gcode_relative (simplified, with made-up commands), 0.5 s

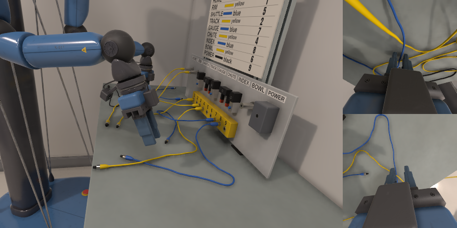R 526 -200 107, 43 0 -91, 0 -100 0, 26. L 300 373 25, 0 0 -100, -20 -98 0, 18. Base. Camera 652 -641 362, -17 91 -38, 97 23 12

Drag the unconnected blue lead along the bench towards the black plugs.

T2 G91 G1 X0.5 Y0.3 Z-1.0 A0.0 B0.0 C0.0 S0.0
